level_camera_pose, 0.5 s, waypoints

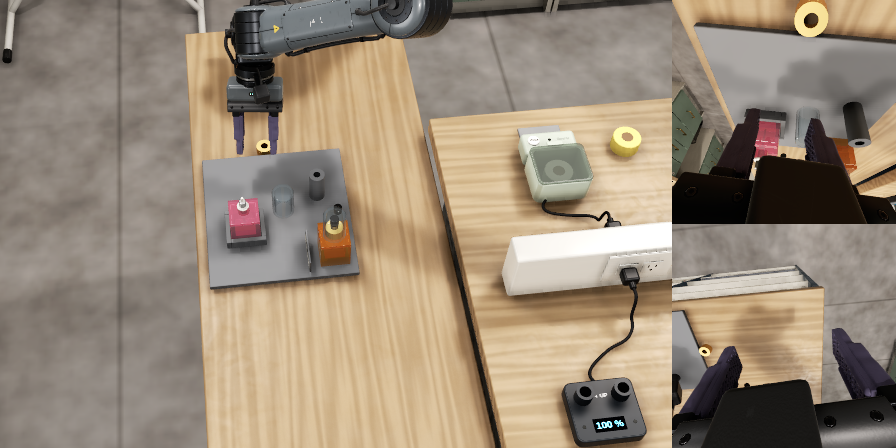R -280 1214 1407, 0 100 0, -21 0 98, 94. L -122 1376 1127, 0 90 -44, 100 0 0, 48. Base. Camera 1474, 1 82 57, 100 -1 0
R430803602500600500479500598094 L469844532500590456600500500048 B500500500

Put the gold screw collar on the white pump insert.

L471853548500600499599501512048
